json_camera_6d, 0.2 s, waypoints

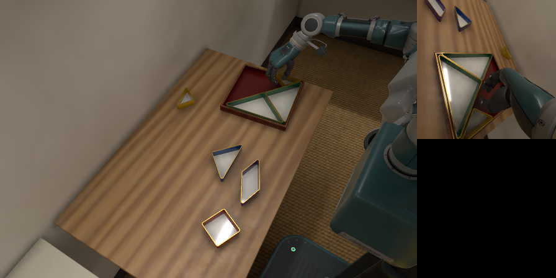R 266 -226 1168, 8 56 83, -95 29 -10, 20, tips 15 29 125, 23 64 125, 6 65 125, -10 40 66, -21 39 60. Camera 908, -3 -59 -81
{"arm": {"position": [0.266, -0.226, 1.168], "rotation": [0.293, 0.779, -0.554, -0.952, 0.288, -0.099], "gripper": 0.020, "thumb": [0.015, 0.029, 0.125], "index": [0.023, 0.064, 0.125], "middle": [0.006, 0.065, 0.125], "ring": [-0.010, 0.040, 0.066], "little": [-0.021, 0.039, 0.060]}}

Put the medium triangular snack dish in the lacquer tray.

{"arm": {"position": [0.228, -0.172, 1.128], "rotation": [0.127, 0.816, -0.564, -0.991, 0.129, -0.035], "gripper": 0.020, "thumb": [0.015, 0.029, 0.124], "index": [0.023, 0.064, 0.125], "middle": [0.006, 0.065, 0.125], "ring": [-0.010, 0.040, 0.066], "little": [-0.021, 0.039, 0.059]}}
